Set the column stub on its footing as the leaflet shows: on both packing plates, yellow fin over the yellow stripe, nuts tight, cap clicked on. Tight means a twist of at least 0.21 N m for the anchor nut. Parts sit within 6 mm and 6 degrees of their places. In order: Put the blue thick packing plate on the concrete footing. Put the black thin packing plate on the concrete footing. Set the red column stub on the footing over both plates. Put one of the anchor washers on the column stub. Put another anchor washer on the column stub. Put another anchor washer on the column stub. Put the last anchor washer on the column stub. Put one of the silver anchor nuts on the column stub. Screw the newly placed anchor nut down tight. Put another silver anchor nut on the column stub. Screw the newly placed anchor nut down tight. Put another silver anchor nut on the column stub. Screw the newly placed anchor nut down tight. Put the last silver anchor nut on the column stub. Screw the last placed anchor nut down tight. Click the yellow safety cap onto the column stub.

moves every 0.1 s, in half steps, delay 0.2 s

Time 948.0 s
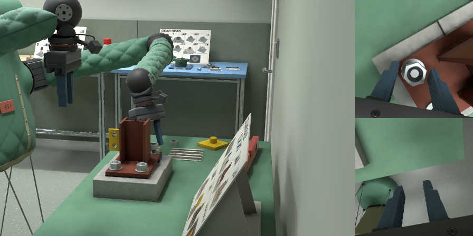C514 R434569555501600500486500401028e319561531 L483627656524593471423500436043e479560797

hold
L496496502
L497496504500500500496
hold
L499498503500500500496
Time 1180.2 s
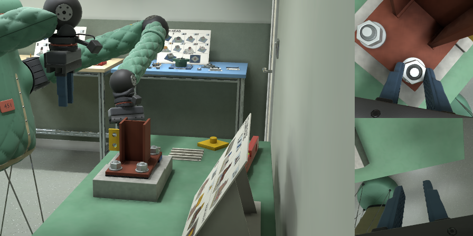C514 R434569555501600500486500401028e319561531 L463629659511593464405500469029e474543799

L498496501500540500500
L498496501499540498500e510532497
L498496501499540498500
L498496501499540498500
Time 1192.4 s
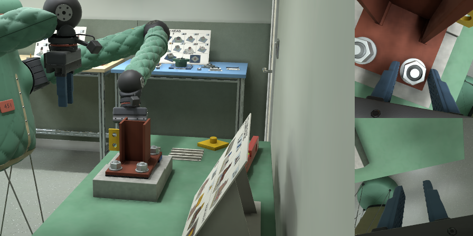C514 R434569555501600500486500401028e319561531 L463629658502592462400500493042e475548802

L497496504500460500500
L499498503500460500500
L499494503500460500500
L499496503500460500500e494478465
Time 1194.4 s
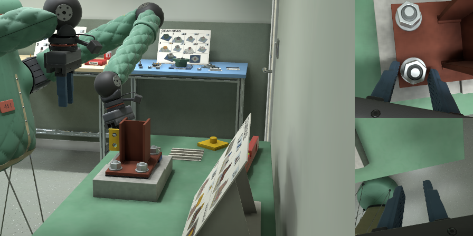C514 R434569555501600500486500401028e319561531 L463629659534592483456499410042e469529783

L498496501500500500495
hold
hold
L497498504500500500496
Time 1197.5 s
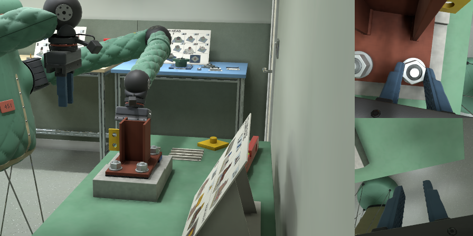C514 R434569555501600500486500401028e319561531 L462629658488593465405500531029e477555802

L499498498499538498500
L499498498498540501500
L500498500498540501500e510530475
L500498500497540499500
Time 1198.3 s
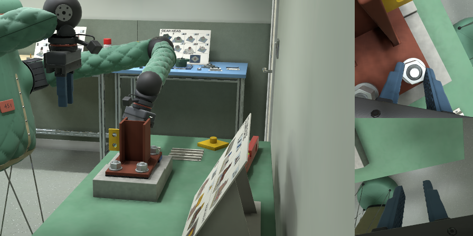C514 R434570555501600500486500401028e319561531 L462629658471593476436499577029e480564798

L500498500
hold
L500498500499500498515
L500498500499500498513
hold
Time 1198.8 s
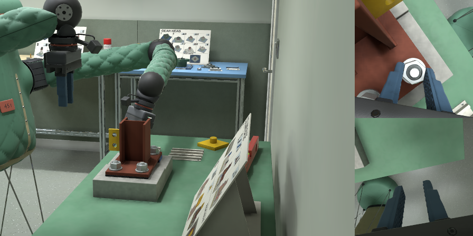C514 R434569555501600500486500401028e319561531 L462629658468593479445500583029e480566796

hold
L498498501500496500500
L497496504500482500500
L497496504500468500500
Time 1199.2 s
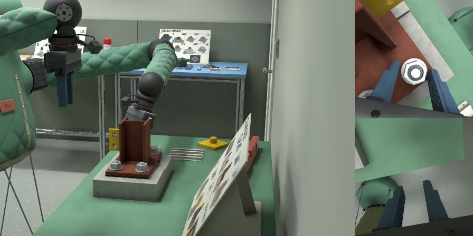C514 R434570555501600500486500401028e319561531 L462630658469593479445500583042e480566796

L497496504498462501500e496484509
L499496503498460501500
L501496502499458498500
L498498501500460500500
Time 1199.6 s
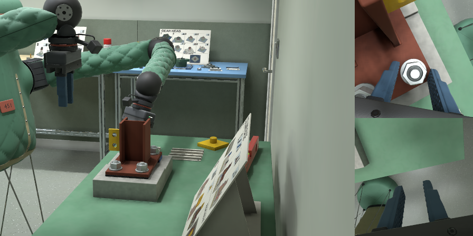C514 R434569555501600500486500401028e319561531 L462630658473593474430500571042e479563799

L498498501500462500500
L499496503500462500500
L499496503500460500500
L497498504500460500500
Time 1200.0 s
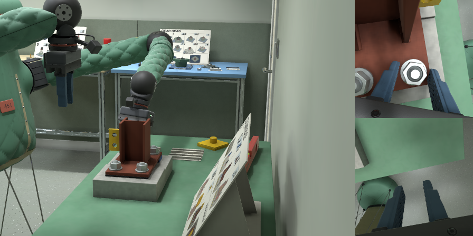C514 R434570555501600500486500401028e319561531 L462630658482593467412500547042e478558801

L497496504499460498500e493470490
L499498503499460498500
L498496501500460500500
L497498504500460500500
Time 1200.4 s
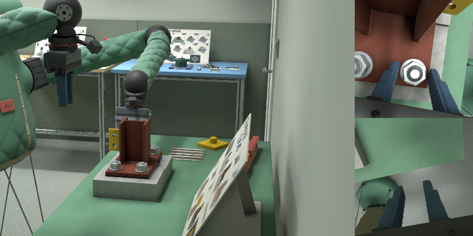C514 R434569555501600500486500401028e319561531 L463630658493593463402500519042e476551802

L497496504500460500500e493470481
L499496503498460501500
L499494503500460500500
L497498504500460500500
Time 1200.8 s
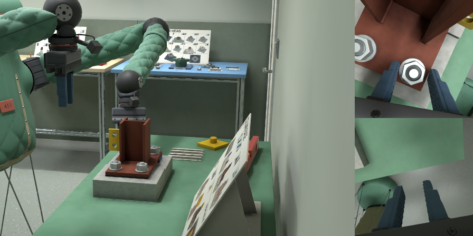C514 R434570555501600500486500401028e319561531 L463630658504593462401500489042e474544800

L498496501500460500500e495476469
L499498503500460500500
L500498504500460500500
L498498505500460500500
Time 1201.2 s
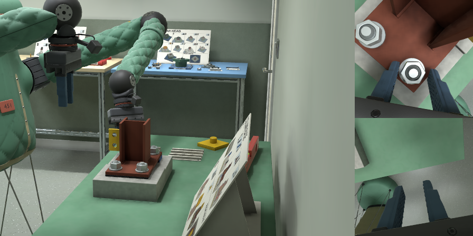C514 R434569555501600500486500401028e319561531 L463629658515592465408499460042e472537796

L499496503500462500500e494482462
L498496501500460500500
L498496501499460498500
L497498504500460500500
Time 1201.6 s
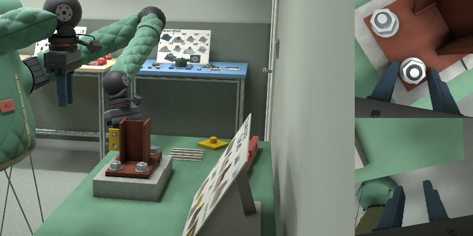C514 R434570555501600500486500401028e319561531 L463630659524593471424499435042e470532791

L497498504500460500500
L499498503500464500500
L499498503500478500500e498494470
hold
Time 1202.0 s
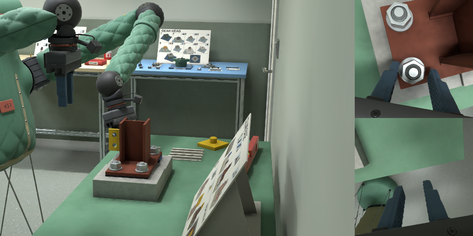C514 R434569555501600500486500401028e319561531 L463629659532592479447499415042e469529784

hold
hold
L499496503500500500496
hold
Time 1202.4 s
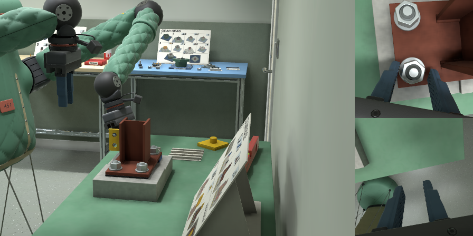C514 R434569555501600500486500401028e319561531 L463630659534593482456499410042e468527782

hold
L499496503500500500495
hold
hold
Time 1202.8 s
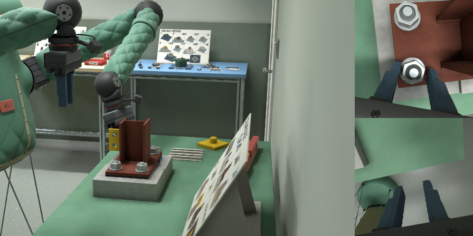C514 R434570555501600500486500401028e319561531 L463629659534593482456499410033e468527781

L499498503500500500496
hold
L498498501499500498496
hold
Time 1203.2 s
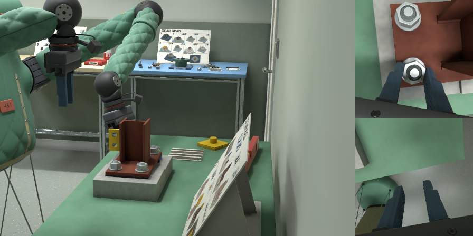C514 R434569555501600500486500401028e319561531 L463629659533593483456499410030e468527782

L498498501500500500500
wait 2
L498498501500516500500
L498498501500534500500
L498498501500542500500
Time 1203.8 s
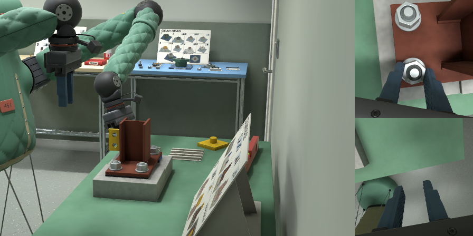C514 R434569555501600500486500401028e319561531 L463629659534592483456499410029e468527781

L498498501500540500500
L498498501500540500500e510526520
L498498501500540500500
L498498501500540500500
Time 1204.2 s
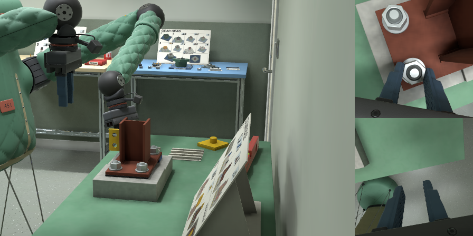C514 R434569555501600500486500401028e319561531 L463629659528592475434500425029e470531788

L498498501500540500500e512528519
L497498499500540500500
L497500499498540501500
L497500499498540501500
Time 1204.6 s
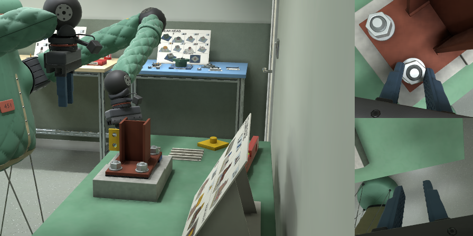C514 R434569555501600500486500401028e319561531 L463629659520593468414500448029e471535794

L500500500500540500500e513534512
L498498501500540500500
L498498501500540500500
L498498501497540499500
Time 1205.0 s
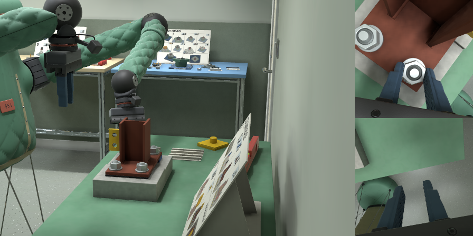C514 R434569555501600500486500401028e319561531 L463629658509593463403500476029e473540798

L498498501497540499500
L498498501500540500500e513538500
L498498501500540500500
L498498501500540500500
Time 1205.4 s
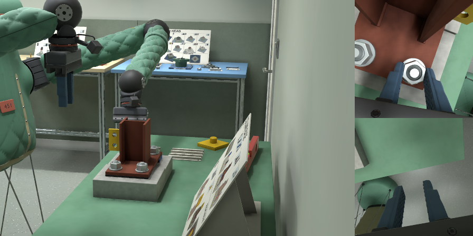C514 R434569555501600500486500401028e319561531 L463629658496593462400500509029e475549802

L498498501499538498500
L498498501499538498500
L498498501500540500500e512532483
L498498501500540500500
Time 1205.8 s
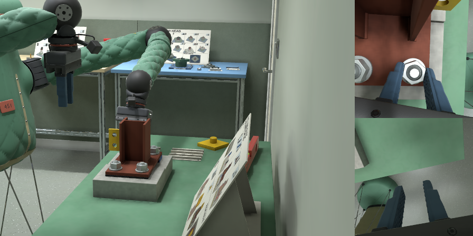C514 R434570555501600500486500401028e319561531 L462629658487593465406500535029e477554802

L498498501500538500500
L498498501498540501500
L498498501498540501500
L498498501499540498500
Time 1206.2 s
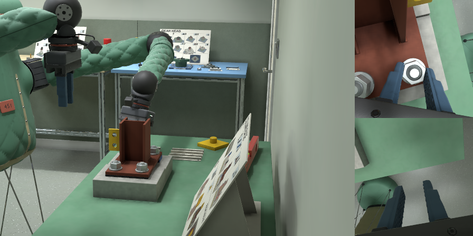C514 R434569555501600500486500401028e319561531 L462630658477593470420500561029e478560800

L500498500499536498500
L500498500500522500500
hold
hold
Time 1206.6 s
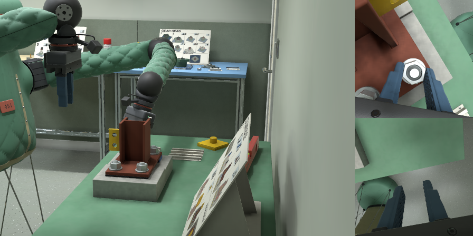C514 R434569555501600500486500401028e319561531 L462630658469593478442500581029e480565797

L501498502500500500514
hold
hold
hold
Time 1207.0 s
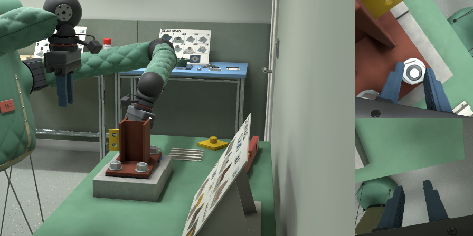C514 R434569555501600500486500401028e319561531 L462630658468593479445500583043e480566796

L497496504499498498500
L497496504499484498500e499494503
L499496503500468500500
L499498503498460501500
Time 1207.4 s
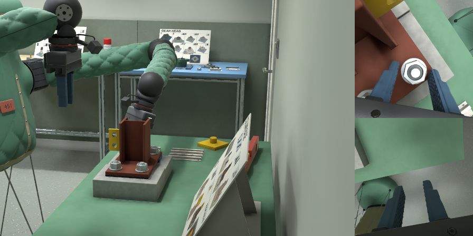C514 R434570555501600500486500401028e319561531 L462630658469593479443500582043e480566796

L499500503498458501500e496484509
L499498503500460500500
L498494501500460500500
L498496501500460500500
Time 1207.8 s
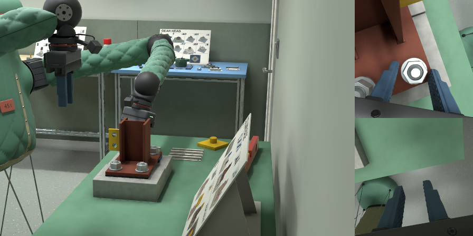C514 R434569555501600500486500401028e319561531 L463630658476593470422500562043e479561800

L497496504500460500500
L497498504500460500500
L499496503500462500500e494474492
L498496501499460498500
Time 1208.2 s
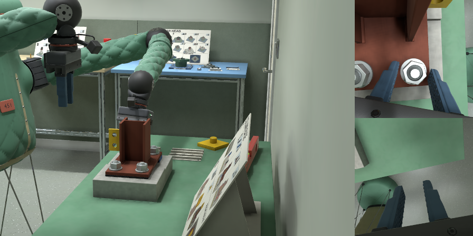C514 R434570555501600500486500401028e319561531 L462630658486593465407500536043e477555802

L498496501499460498500
L499498503500460500500
L499496503500460500500
L499498503500462500500e494472479
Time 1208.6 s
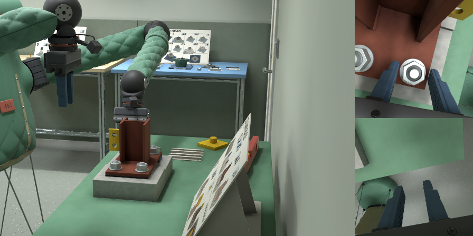C514 R434569555501600500486500401028e319561531 L463630658497593462400500507043e475548802

L499496503500460500500
L499496503500460500500
L499496503499462498500
L500498504500460500500e494478471
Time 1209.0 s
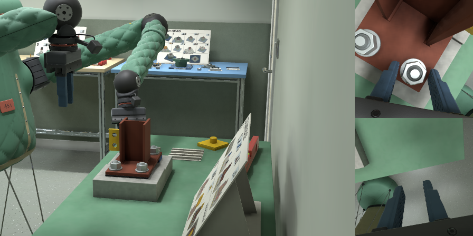C514 R434569555501600500486500401028e319561531 L463629658509593463403500474043e472539798

L500498504500460500500
L498496501500460500500
L496498502500460500500
L499496503500460500500e494482462
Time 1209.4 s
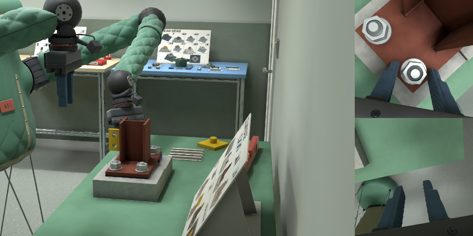C514 R434569555501600500486500401028e319561531 L463630659519593467413500450043e471534795

L497496504500462500500
L497496504499460498500
L499498503499460498500
L499498503500460500500e496488457
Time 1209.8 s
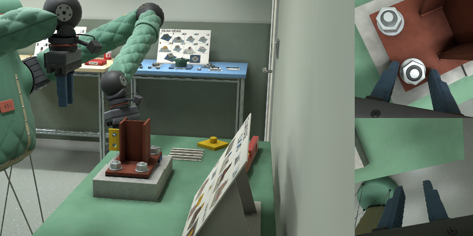C514 R434569555501600500486500401028e319561531 L463629659529592475435499424043e468529787

L499498503500464500500
L497498504500476500500
hold
hold
